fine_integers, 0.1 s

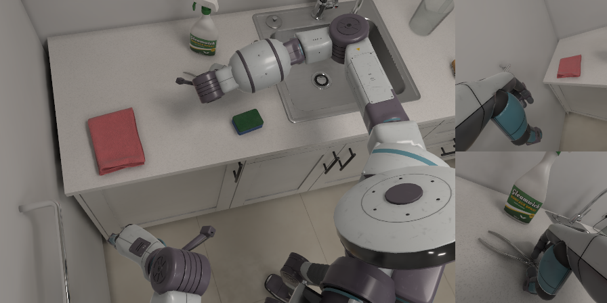R 679 -399 -1, 1 -7 -100, 13 -99 7, 8, tips 24 37 133, 26 78 135, 9 54 93. L 500 250 305, -1 0 -100, -100 0 1, 60, tips 21 -18 153, 30 -98 155, 5 -98 154. Camera 322 365 1300, 13 -40 -91, -86 -50 10
67862,-39902,-90,30617,2051,116,842,2417,3736,13255,2613,7824,13533,862,5414,9275,49996,24987,30503,22124,-22225,-98,6031,2146,-1764,15329,2978,-9826,15464,536,-9844,15437

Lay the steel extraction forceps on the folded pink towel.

67872,-40007,-291,30532,2053,5,427,2420,3950,13299,2711,7338,13532,860,5415,9287,50046,24958,30527,22123,-22225,-98,6055,2154,-1841,15308,2951,-9865,15463,534,-9832,15435
